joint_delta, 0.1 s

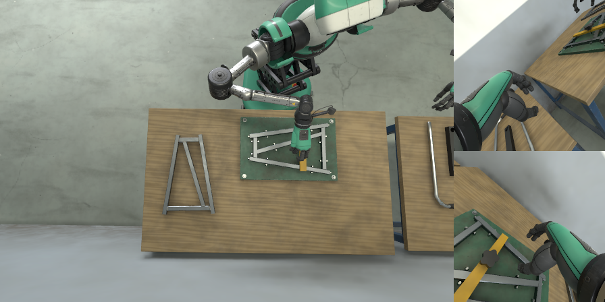R joints 143 74 -109 128 63 -84 74, 523 -285 174, 18 -8 -98, 92 -35 19, 64, tips 15 7 124, 24 86 126, 6 87 126, -10 40 66, -21 39 59. L joints 118 81 -94 86 140 -57 -56, 584 357 169, 27 -33 -91, -58 70 -42, 36, tips 15 -21 124, 23 -72 126, 6 -73 126, -10 -41 66, -21 -40 59. Torso joints 148. Base. Camera 527 -625 1200, -11 5 -99, 40 92 0

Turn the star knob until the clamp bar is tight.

R512557516509498541415500t499500500i500500500m500501500r500500500l500500500 L500500500499500500500499t500500500i500500500m500500500r500500500l500500499 B500500500
